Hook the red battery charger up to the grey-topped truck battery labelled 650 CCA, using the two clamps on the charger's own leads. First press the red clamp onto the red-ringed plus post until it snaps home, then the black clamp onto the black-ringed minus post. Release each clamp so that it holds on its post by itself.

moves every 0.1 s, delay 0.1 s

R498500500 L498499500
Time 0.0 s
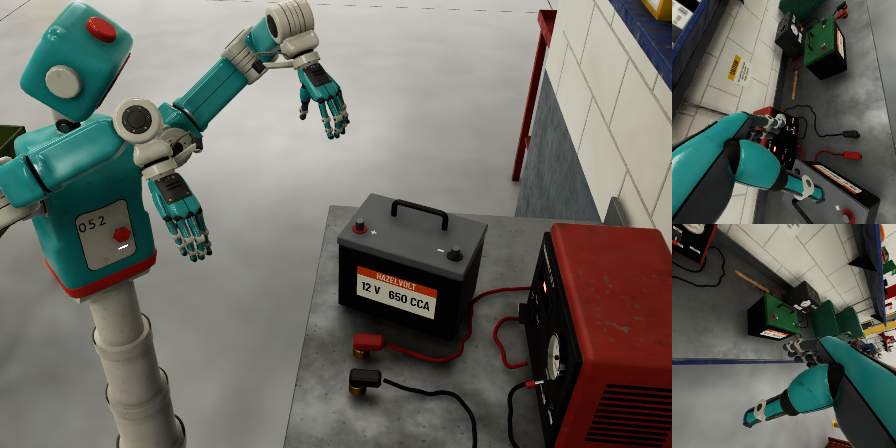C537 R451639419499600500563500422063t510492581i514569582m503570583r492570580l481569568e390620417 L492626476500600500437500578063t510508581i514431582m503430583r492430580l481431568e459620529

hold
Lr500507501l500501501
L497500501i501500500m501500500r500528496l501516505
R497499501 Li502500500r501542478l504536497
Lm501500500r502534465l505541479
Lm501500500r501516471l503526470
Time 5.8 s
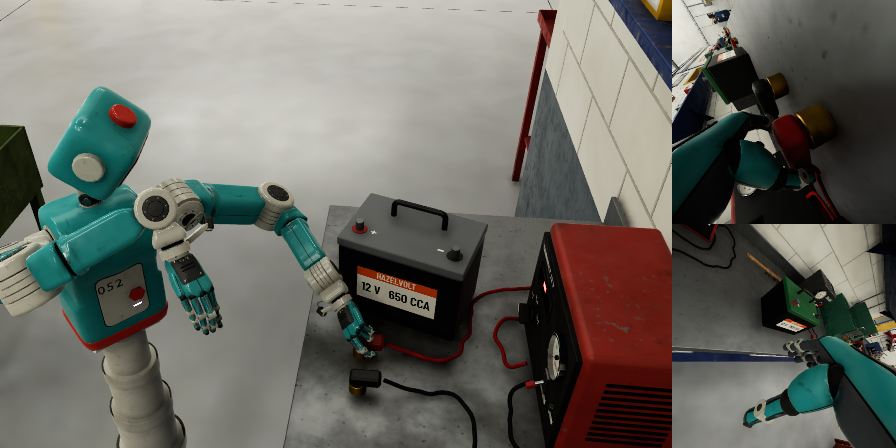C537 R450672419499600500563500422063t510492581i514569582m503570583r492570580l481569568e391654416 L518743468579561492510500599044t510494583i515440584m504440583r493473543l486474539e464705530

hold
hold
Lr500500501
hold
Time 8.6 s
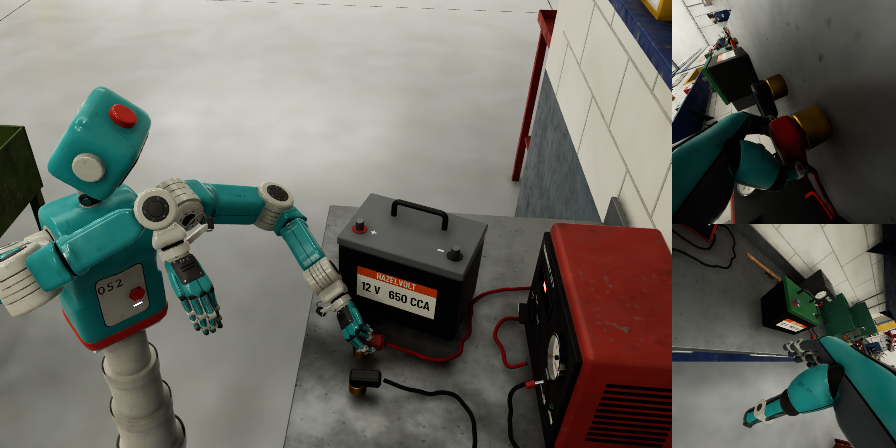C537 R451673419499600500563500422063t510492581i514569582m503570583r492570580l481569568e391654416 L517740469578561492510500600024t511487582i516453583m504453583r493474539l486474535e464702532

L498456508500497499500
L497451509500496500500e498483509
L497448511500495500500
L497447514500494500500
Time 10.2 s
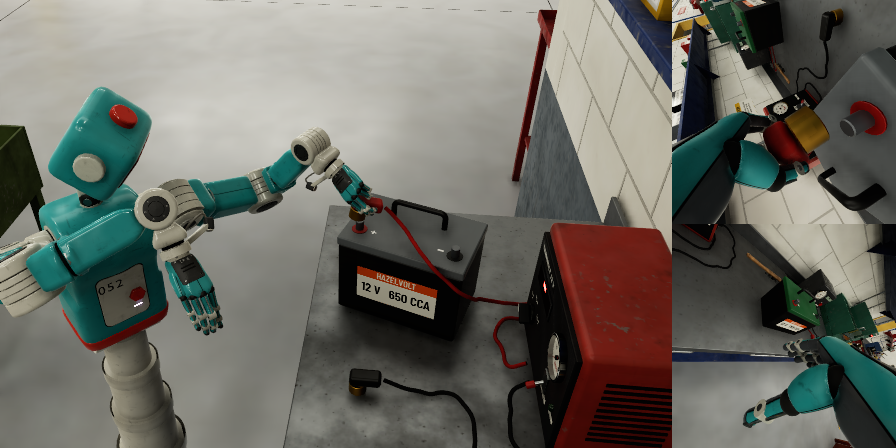C537 R451673419499600500563500422063t510492581i514569582m503570583r492570580l481569568e391654416 L517688509578561511486501599024t509486582i517452583m506451583r494474538l486474535e456702540

L499500506t506469486m497518493r500499499l500499499
R497500501
hold
hold
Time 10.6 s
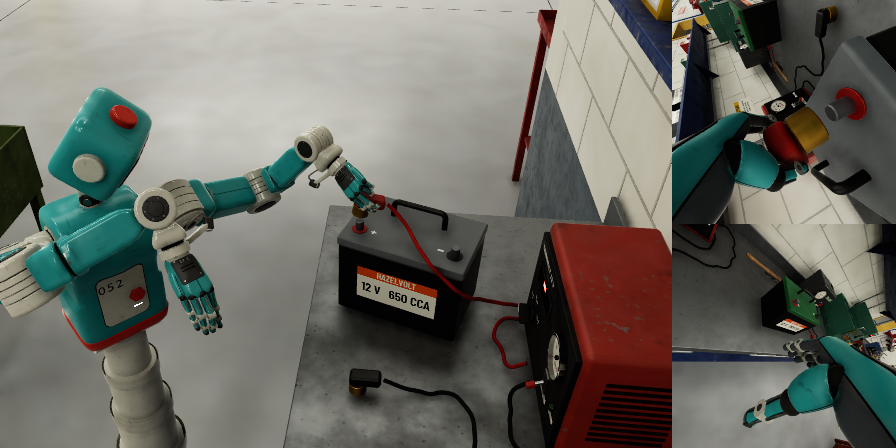C537 R450673419499600500563500422063t510492581i514569582m503570583r492570580l481569568e391654416 L518688510578561511486501599024t510486582i516452583m503451583r494473537l486473534e456702541

hold
L500504499
L501509497
L501508498
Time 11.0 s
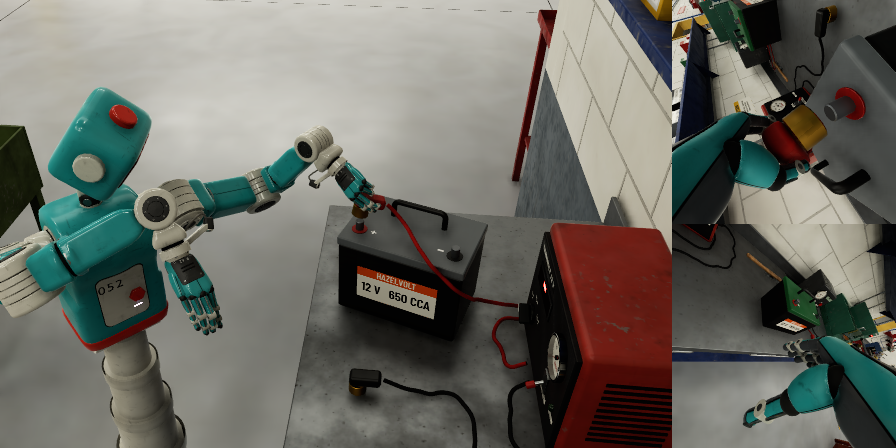C537 R450673419499600500563500422063t510492581i514569582m503570583r492570580l481569568e391654416 L518689510578561511485501599024t511486582i516452582m503452583r494473537l486473534e455703541

L500506499
L499504499
L498504499501499499500
L496503500501499496500
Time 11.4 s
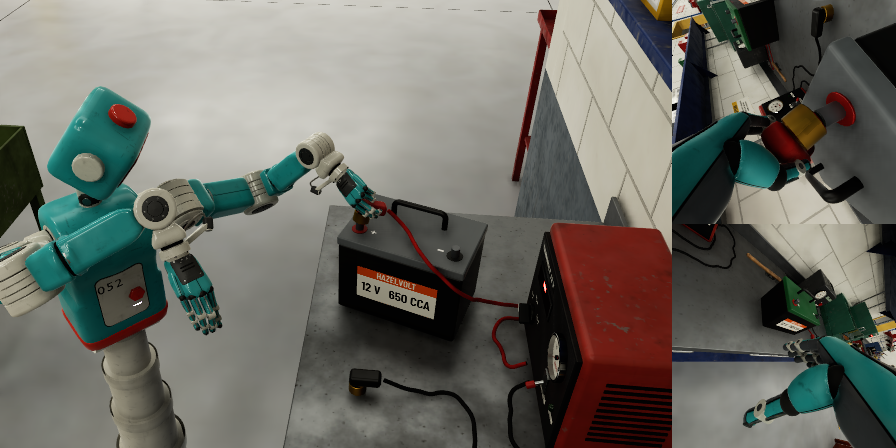C537 R450673419499600500563500422063t510492581i514569582m503570583r492570580l481569568e391654416 L518692510579561512485500599024t511486582i516452582m502452583r494473537l486473534e455703541

L494502500500499493500
L492500500500499492500
L492501501500500492500
L494503501500500495500
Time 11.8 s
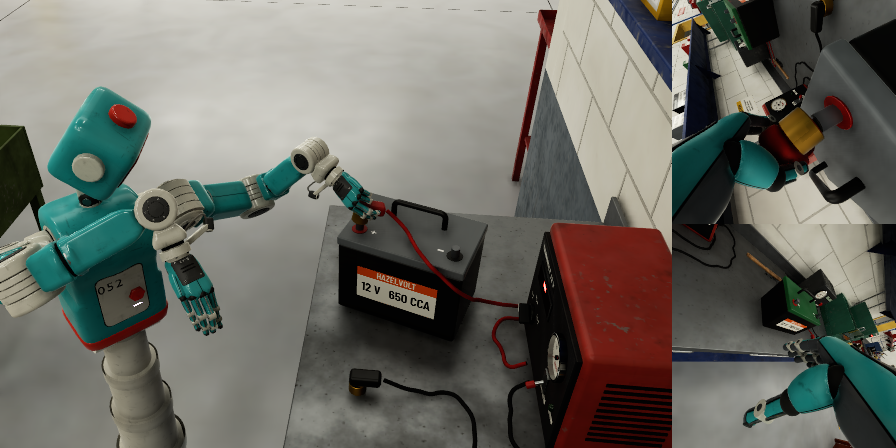C537 R450673419499600500563500422063t510492581i514569582m503570583r492570580l481569568e391654416 L517692509585552511485502599024t508486582i516452582m502452583r494473537l486473534e451708541

L496506501
L496507501m502519492r500499500
L496507501
Lt510470486i498506499m502523490
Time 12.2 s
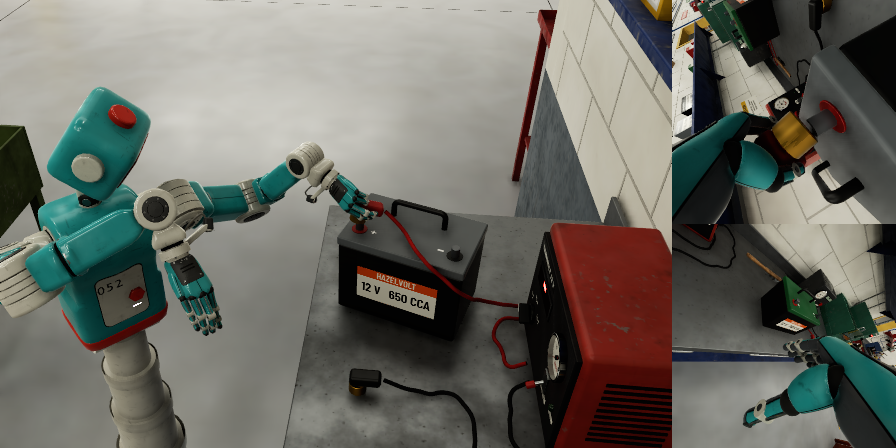C537 R450673419499600500563500422063t510492581i514569582m503570583r492570580l481569568e391654416 L516693510586550511485503599019t505484581i516460580m503449583r494473537l486473534e450709541

Lt508471487i498508498m499520493r500499500
L498504500
Li499510496m503520492
hold
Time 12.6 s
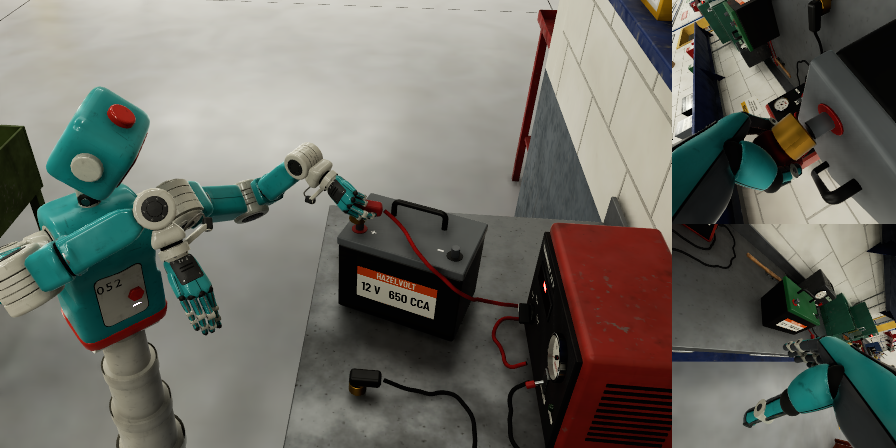C537 R450673419499600500563500422063t510492581i514569582m503570583r492570580l481569568e391654416 L515693509586550511485503599019t502484581i515460581m503449583r493471537l486473534e450709541

L499503501501499500500
L498500501501499498500
L496497501502499495500
R498499501 L497497501502499493500
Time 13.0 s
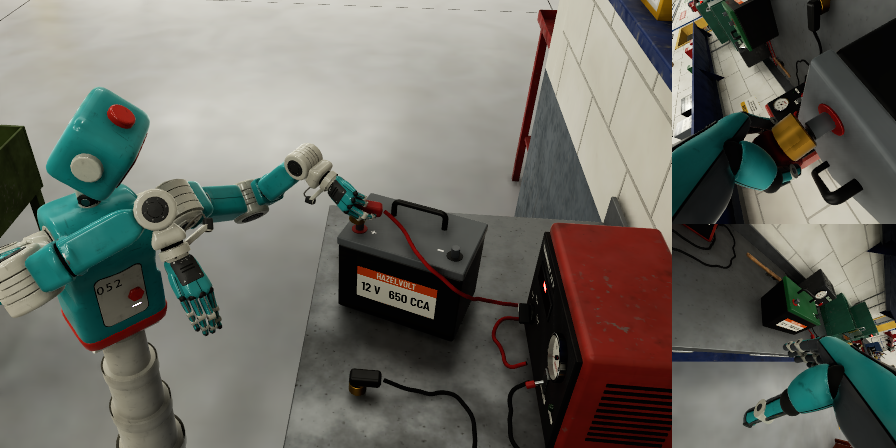C537 R450673419499600500563500422063t510492581i514569582m503570583r492570580l481569568e391654416 L516693509587549512485502599019t503484581i516461581m503449583r493471537l486473534e449710541

L497497501503499491500
L498497501503499491500
L498498501502499492500
L498499501
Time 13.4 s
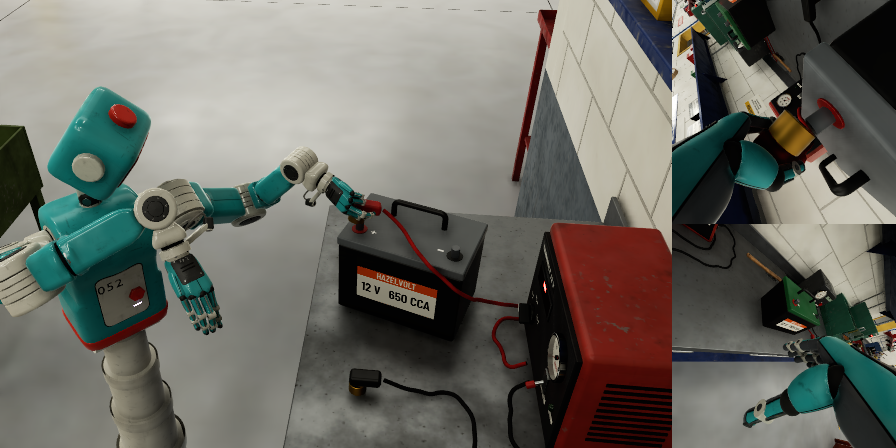C537 R450673419499600500563500422063t510492581i514569582m503570583r492570580l481569568e391654416 L515692510592538514484500599019t507484582i516460581m503449583r494471537l486473534e447712541

L498499501501500498500t504472487
hold
hold
hold
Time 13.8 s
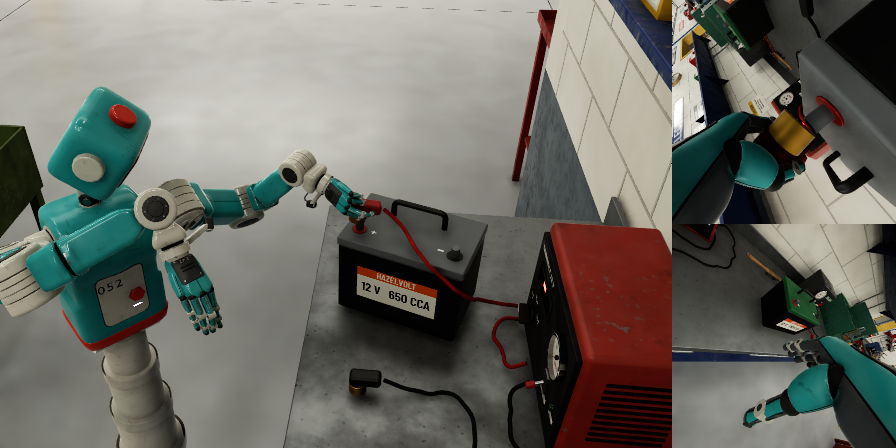C537 R450673419499600500563500422063t510492581i514569582m503570583r492570580l481569568e391654416 L515692510593535514485500599019t507484582i516460581m503449583r494471537l486473534e447713541

Lt503472487
L499499501
L501499502502499500500
L502498503504499500500
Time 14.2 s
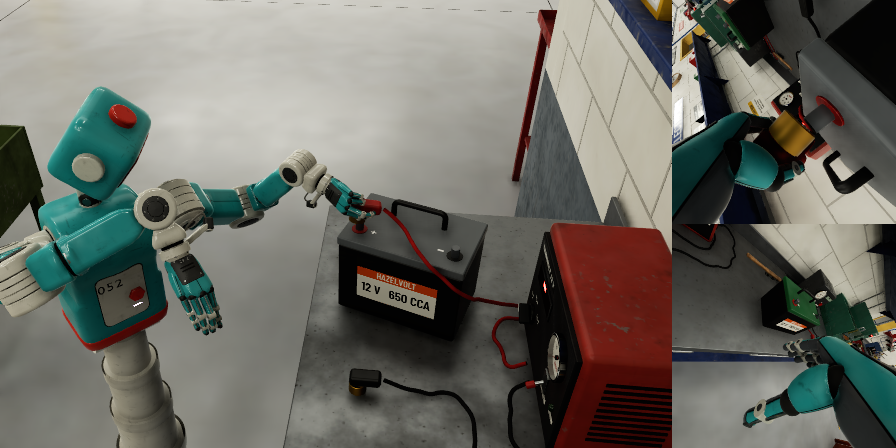C537 R450673419499600500563500422063t510492581i514569582m503570583r492570580l481569568e391654416 L516692510593535514485500599019t506484582i516460581m503449583r494471537l486473534e447712541

L503499502505499500500t503472487
L503500502505499500500
L501501502504499500500
L499502501
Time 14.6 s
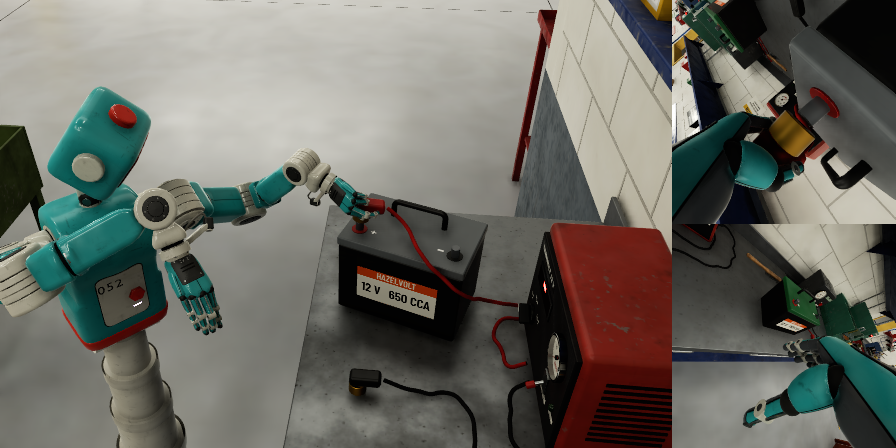C537 R450673419499600500563500422063t510492581i514569582m503570583r492570580l481569568e391654416 L518692511592534517485493599019t506484581i516460581m503449583r494471537l486473534e448711541

L498502501t502473487
L498502501500500499500
L497501501
L496501501
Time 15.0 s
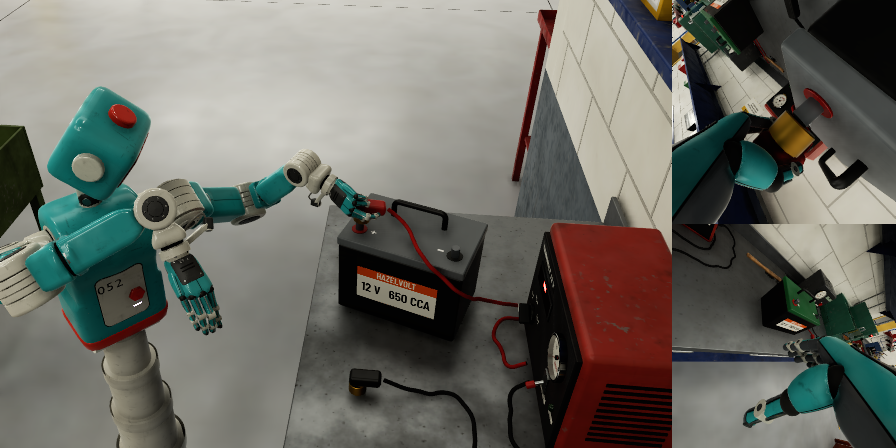C537 R450673419499600500563500422063t510492581i514569582m503570583r492570580l481569568e391654416 L518693511593533517485492599019t504484581i516460581m503449583r494471537l486473534e448711541

L496502501
L495503500
L498499501500500500500
hold
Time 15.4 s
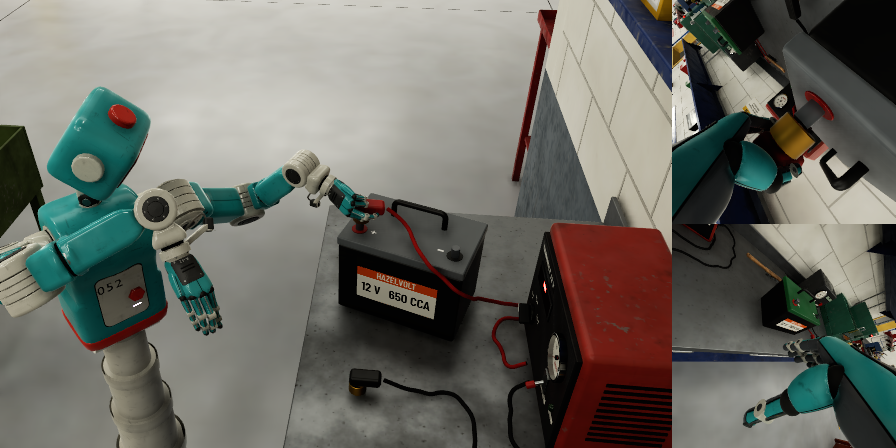C537 R450673419499600500563500422063t510492581i514569582m503570583r492570580l481569568e391654416 L517693510593533517485493599019t503484581i516461581m503449583r493471537l486473534e448711541

hold
hold
L498499500
hold
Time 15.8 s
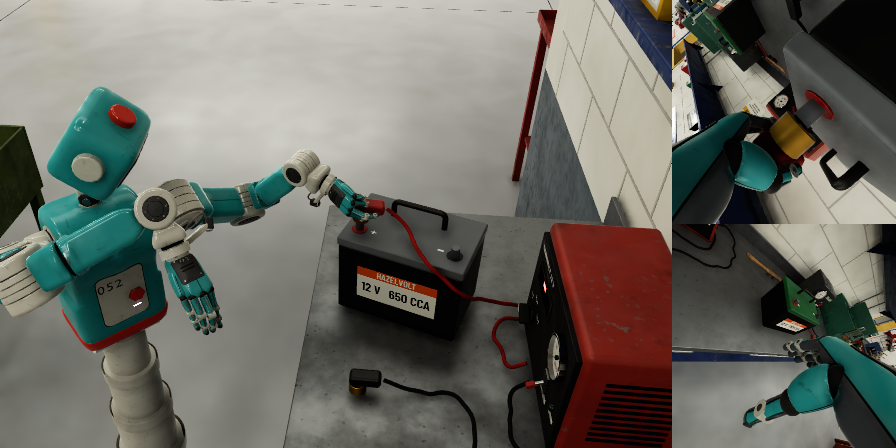C537 R450673419499600500563500422063t510492581i514569582m503570583r492570580l481569568e391654416 L517693510593534516486493599019t503484581i516461581m503449583r493471537l486473534e448711541

L498499501501499500500
L497499500
hold
L497499500
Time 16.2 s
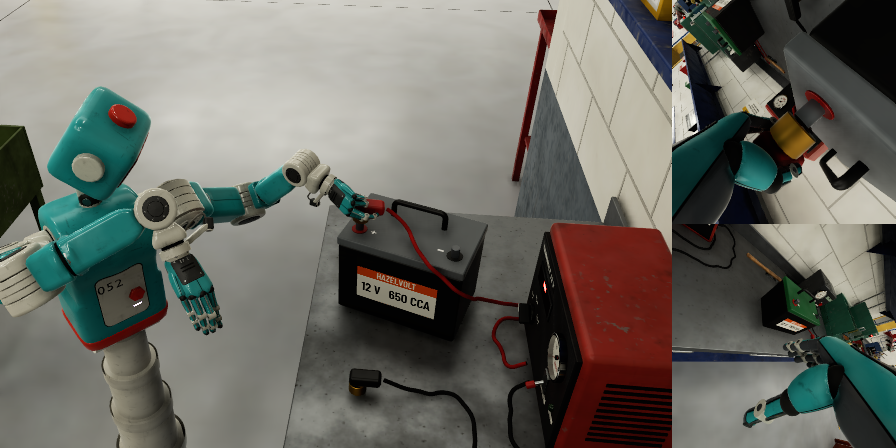C537 R450673419499600500563500422063t510492581i514569582m503570583r492570580l481569568e391654416 L517693510593534517485492599019t503484581i516461581m503449583r493471537l486473534e448711541

L497499499
hold
L497500499
hold
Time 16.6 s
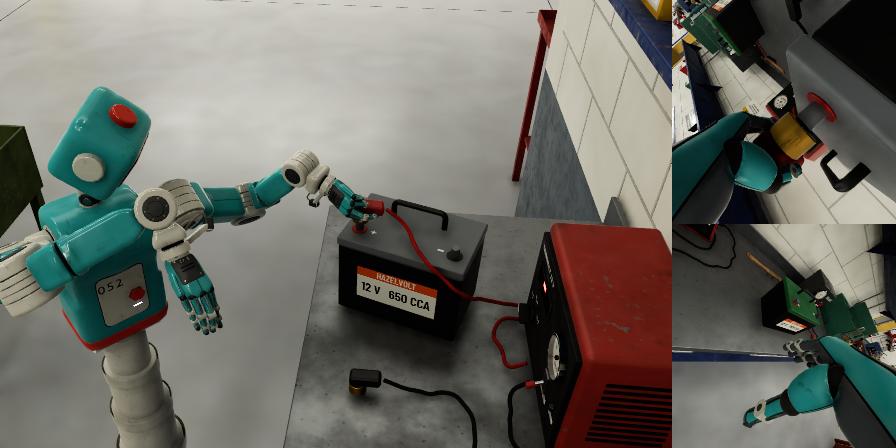C537 R450673419499600500563500422063t510492581i514569582m503570583r492570580l481569568e391654416 L517693510593534517485492599019t503484581i516461581m503449583r493471537l486473534e448711541

L497500500
L497500500t506472488i498509496
L498501500
L498502500
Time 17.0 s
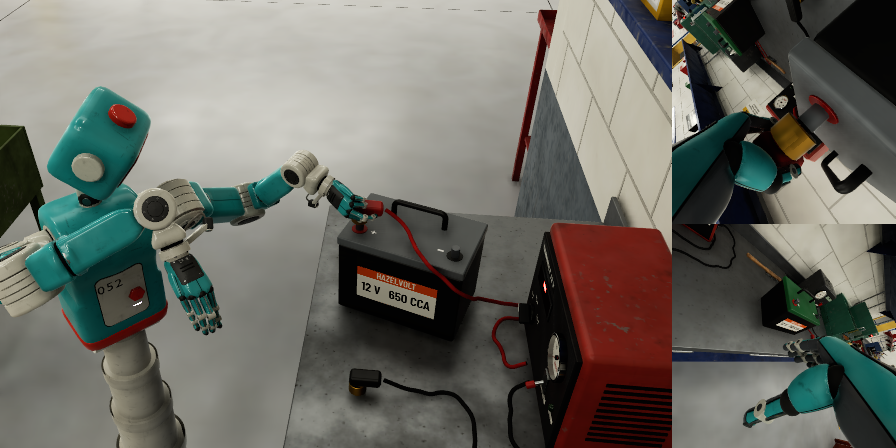C537 R450673419499600500563500422063t510492581i514569582m503570583r492570580l481569568e391654416 L516693509593534517485492599019t502484581i516462580m503449583r493471537l486473534e448711541

L498503501
L499504501
L499499500
hold
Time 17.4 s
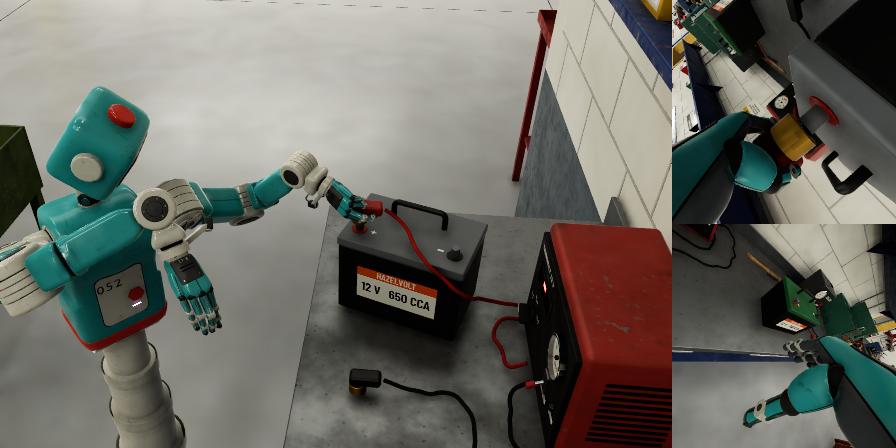C537 R450673419499600500563500422063t510492581i514569582m503570583r492570580l481569568e391654416 L516693509593534516485492599019t502484581i516462580m503449583r493471536l486473534e448711541

Lt507472488
hold
hold
hold
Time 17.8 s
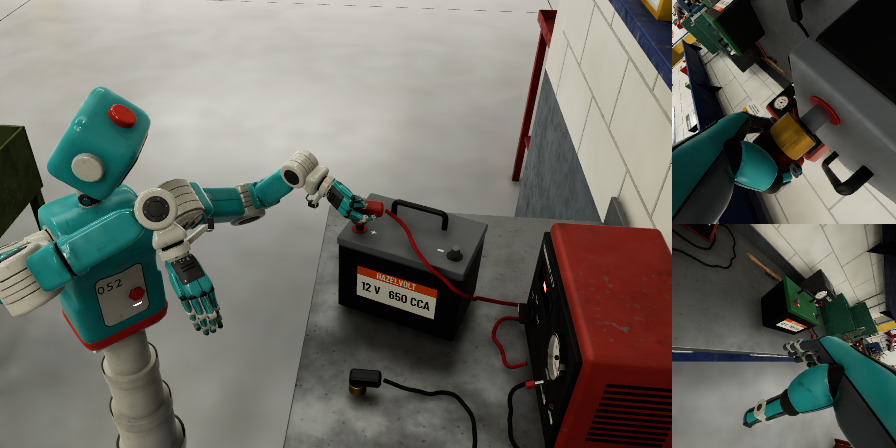C537 R450673419499600500563500422063t510492581i514569582m503570583r492570580l481569568e391654416 L516693509593534517485492599019t503484581i516462580m504449583r493471537l486473534e448711541

hold
L498499502
L499499502
L499499502
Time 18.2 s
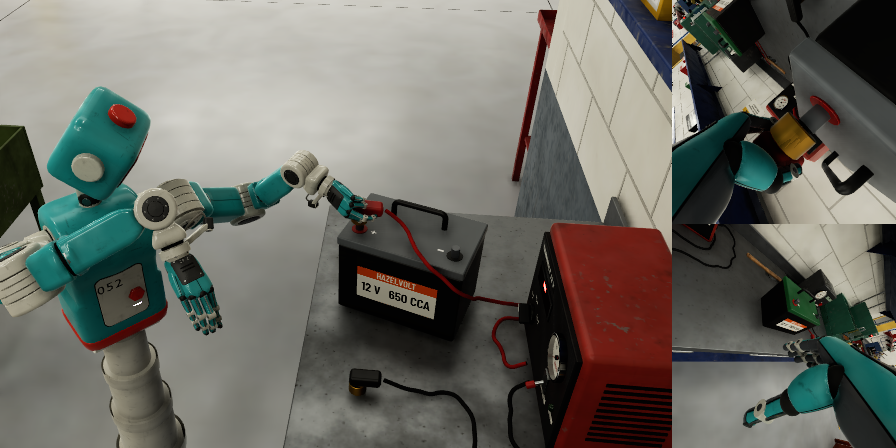C537 R450673419499600500563500422063t510492581i514569582m503570583r492570580l481569568e391654416 L516693509593534517485492599019t504484581i516462580m503449583r493471537l486473534e448711541

hold
L498500502
L498501501
L499501501
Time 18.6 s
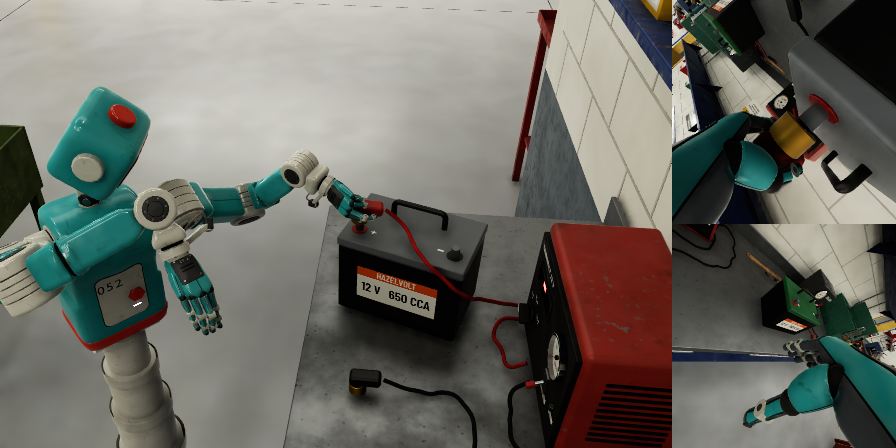C537 R450673419499600500563500422063t510492581i514569582m503570583r492570580l481569568e391654416 L516693510593534517485492599019t504484581i516462580m503449583r494471537l486473534e448711541

L499502502
L499503502
L499504501
L499506501
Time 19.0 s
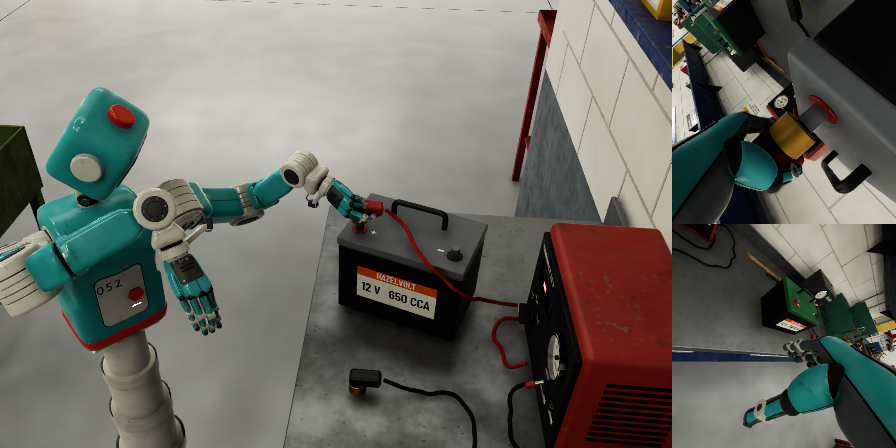C537 R450673419499600500563500422063t510492581i514569582m503570583r492570580l481569568e391654416 L516693510593534517485492599019t503484581i516462580m503449583r493471537l486473534e447712541

L500499502500500500500
Lt510472487i498506498
hold
hold
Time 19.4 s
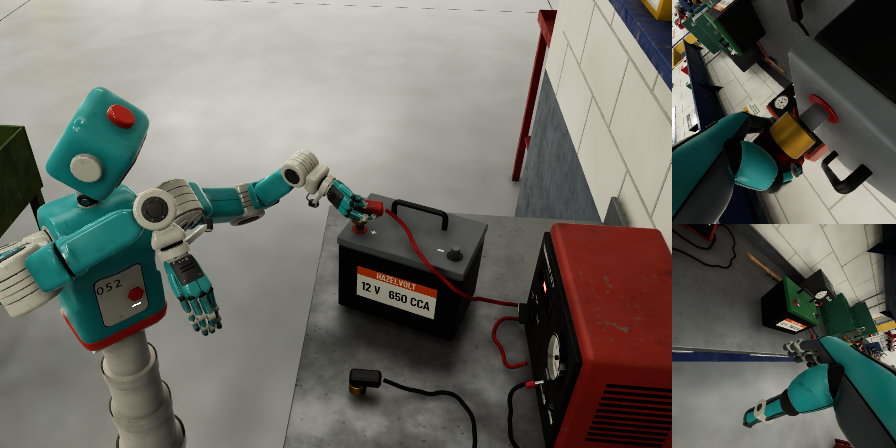C537 R451673419499600500563500422063t510492581i514569582m503570583r492570580l481569568e391654416 L517693510593534516486493599019t505484581i515461580m503449583r494471537l486473534e448711541

Lt506472487i499508497
hold
L498500500501499500500
L499500501
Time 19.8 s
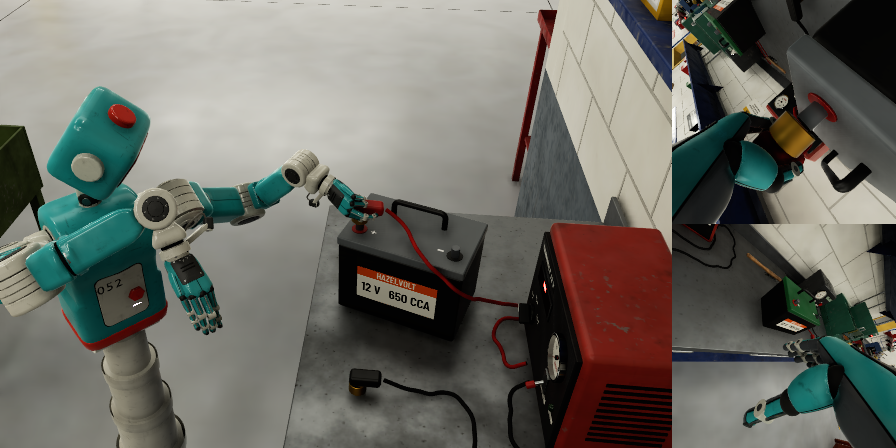C537 R450673419499600500563500422063t510492581i514569582m503570583r492570580l481569568e391654416 L517693510593534516486493599019t505484581i516461580m503449583r494471537l486473534e448711541

L499499502
L499499502t505472488
L500500502
hold
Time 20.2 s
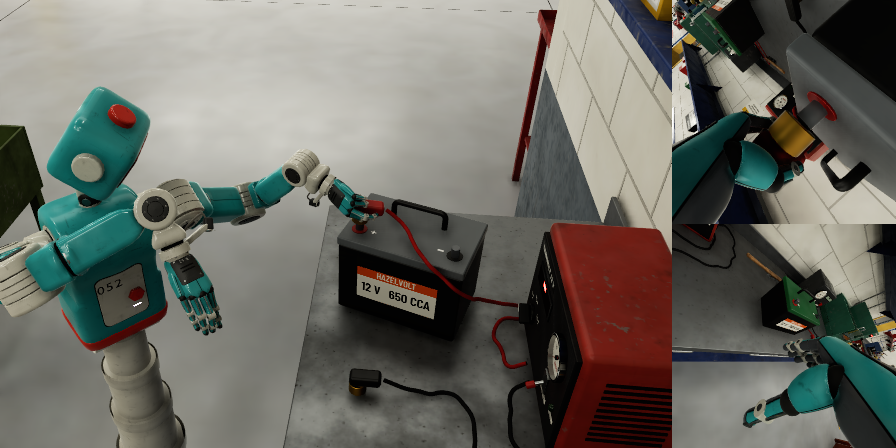C537 R450673419499600500563500422063t510492581i514569582m503570583r492570580l481569568e391654416 L517693510593534517485492599019t506484581i516461580m504449583r494471537l486473534e448711541

L498500501500499499500
Lt503472487
L498501500
L498501501
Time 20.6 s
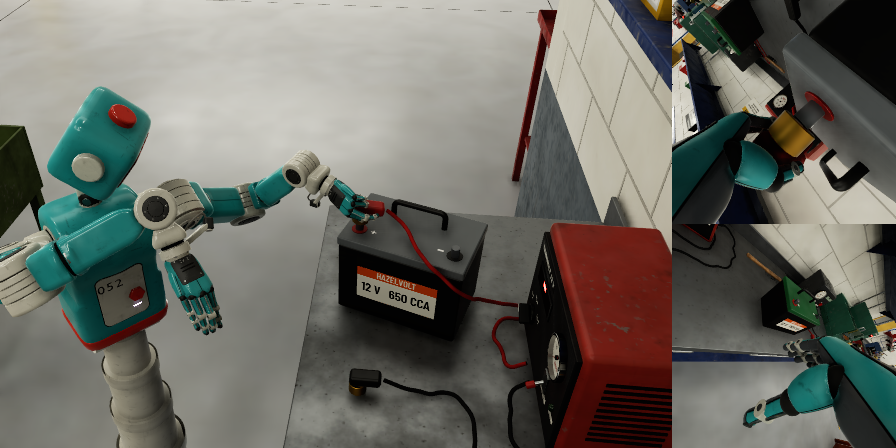C537 R450673419499600500563500422063t510492581i514569582m503570583r492570580l481569568e391654416 L517693510593534517485492599019t505484581i516461580m504448583r494471537l486473534e448712541

L498500501
L498500501
L497501501
L497501501t503473488
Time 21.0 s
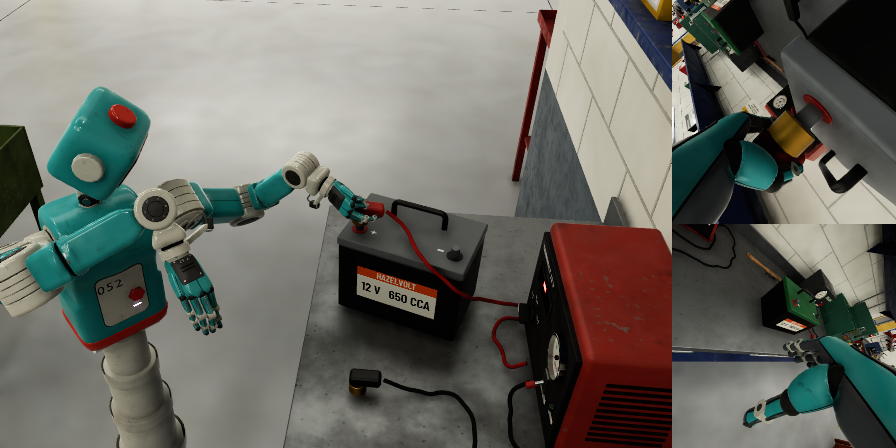C537 R450673419499600500563500422063t510492581i514569582m503570583r492570580l481569568e391654416 L517694510593533517485492599019t505483581i516461580m504448583r494471537l486473534e447712541

L497502501
L496503501
L496503501
hold
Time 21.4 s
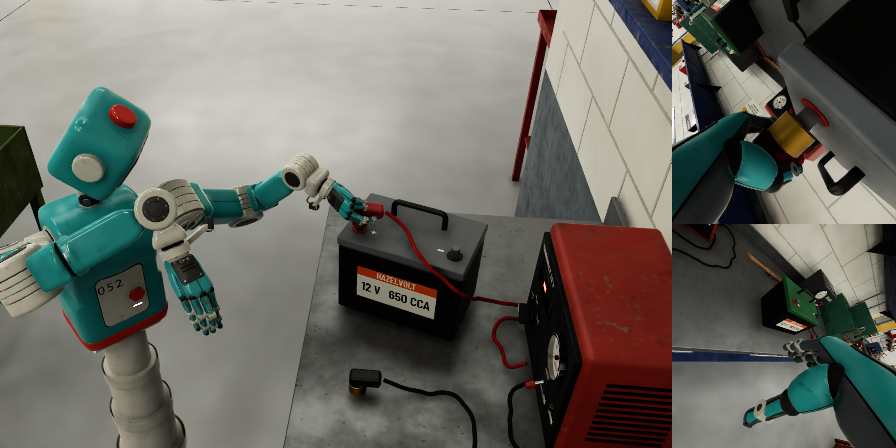C537 R450673419499600500563500422063t510492581i514569582m503570583r492570580l481569568e391654416 L516695510593533517485492599019t504483581i516461581m503448583r494471537l486473534e446713541

L497501501
Lt503473488
hold
hold
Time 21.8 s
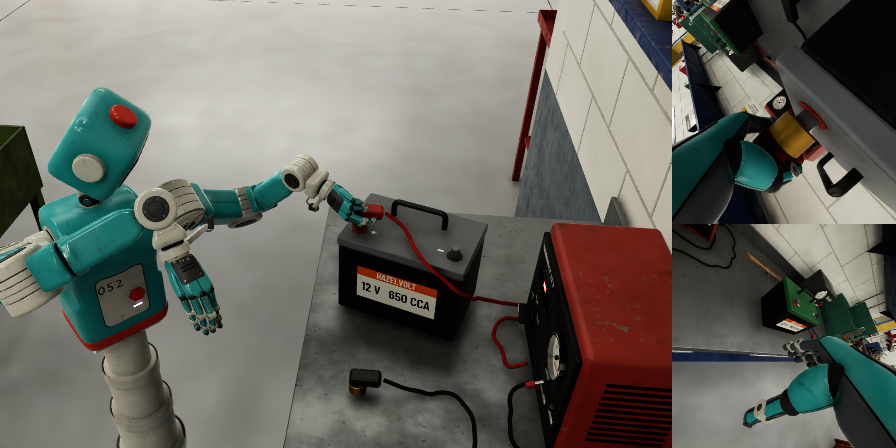C537 R450673419499600500563500422063t510492581i514569582m503570583r492570580l481569568e391654416 L516695510593533517485492599019t504483581i516461581m503448583r494471537l486473534e446713541

L497502501
L496504501500499499500
L496505501
L496505501500500498500
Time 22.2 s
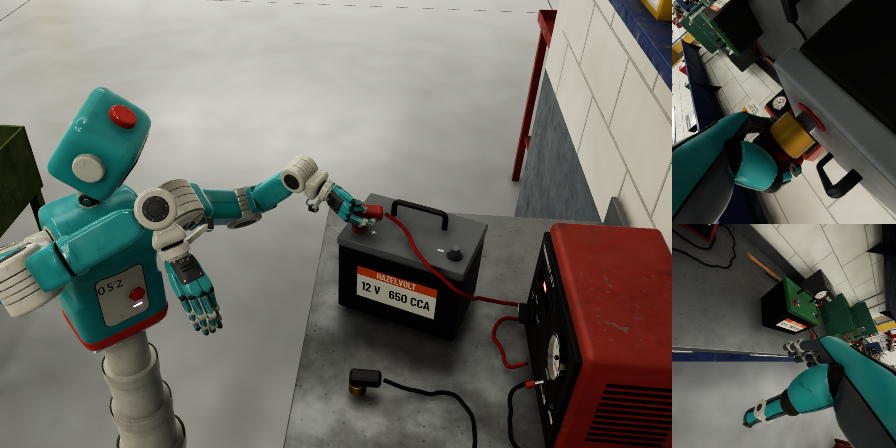C537 R450673419499600500563500422063t510492581i514569582m503570583r492570580l481569568e391654416 L516696510593532517484493598019t503483581i516461581m503448583r494471537l486473534e445714541

L496506501
L497507502501500499500
L497507502
L496506501
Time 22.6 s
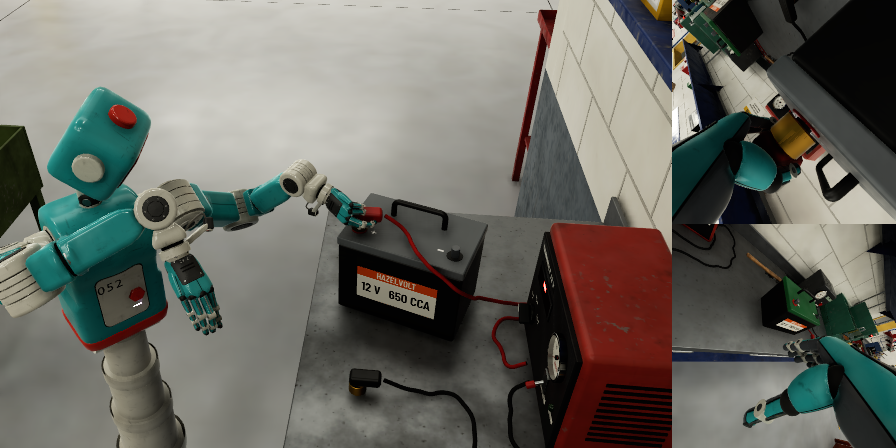C537 R450673419499600500563500422063t510492581i514569582m503570583r492570580l481569568e391654416 L516698510594530517485494599019t502483581i516461581m503448583r494471537l486473534e443715541

L497506501
L497506501
L496507501t510472487
hold
